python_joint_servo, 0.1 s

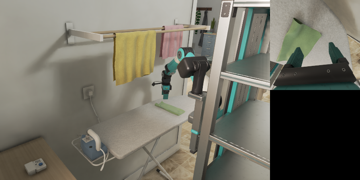R joints 23 48 90 0 40 -71, 712 -306 958, 2 -1 -100, 74 -67 3, 77. Torso joints 749. Camera -253 935 1627, 68 -63 -37, -68 -74 2
arm.servo_j([0.400, 0.845, 1.572, 0.007, 0.698, -1.238])
arm.gripper.move(0.077)
torso.move(0.749)

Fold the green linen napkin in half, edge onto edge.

arm.servo_j([0.408, 0.785, 1.668, 0.012, 0.667, -1.147])
arm.gripper.move(0.090)
